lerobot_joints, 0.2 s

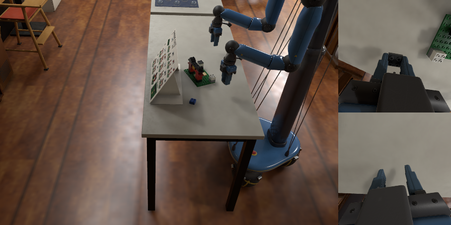R joints 18 -4 106 0 -103 -32, 395 -316 97, 0 0 -100, 25 -97 0, 46. L joints -16 -6 110 0 -104 39, 382 131 100, 0 1 -100, 40 -92 -1, 31. Torso joints 787. Base. Camera 777 1619 1203, -4 -74 -67, -100 2 4
{"right_j1.pos": 17.6, "right_j2.pos": -3.7, "right_j3.pos": 106.5, "right_j4.pos": 0.0, "right_j5.pos": -103.0, "right_j6.pos": -32.0, "right_grip.pos": 49, "left_j1.pos": -16.0, "left_j2.pos": -6.3, "left_j3.pos": 109.6, "left_j4.pos": -0.4, "left_j5.pos": -103.5, "left_j6.pos": 39.3, "left_grip.pos": 33, "t1.pos": 787.0, "forward.pos": 0.0, "left.pos": 0.0, "turn_left.pos": 0.0}

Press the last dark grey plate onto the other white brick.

{"right_j1.pos": 17.7, "right_j2.pos": -3.7, "right_j3.pos": 106.5, "right_j4.pos": 0.1, "right_j5.pos": -103.0, "right_j6.pos": -32.0, "right_grip.pos": 49, "left_j1.pos": -21.8, "left_j2.pos": -1.9, "left_j3.pos": 104.9, "left_j4.pos": -0.1, "left_j5.pos": -103.0, "left_j6.pos": 44.9, "left_grip.pos": 0, "t1.pos": 787.0, "forward.pos": 0.0, "left.pos": 0.0, "turn_left.pos": 0.0}
